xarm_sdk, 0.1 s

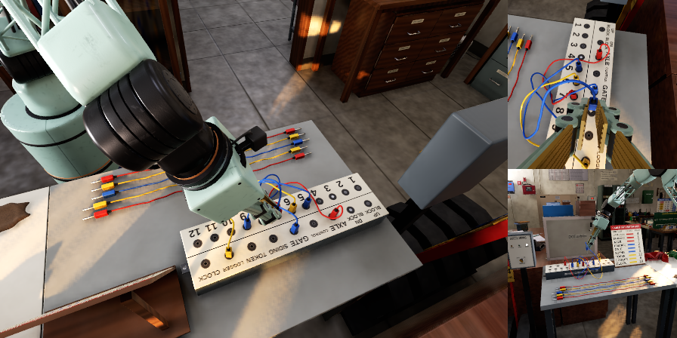R 513 -761 213, 49 0 -87, 0 -100 -1, 13. Base. Camera 361 -997 700, 27 56 -79, 93 -38 5
arm.set_servo_cartesian([513.0, -760.5, 213.1, -179.7, -29.1, -0.3])
arm.set_gripper_position(61)
base.move(0.0, 0.0, 0.0)

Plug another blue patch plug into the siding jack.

arm.set_servo_cartesian([520.2, -764.1, 211.1, -179.8, -29.8, -0.2])
arm.set_gripper_position(0)
base.move(-0.1, 0.0, 0.0)
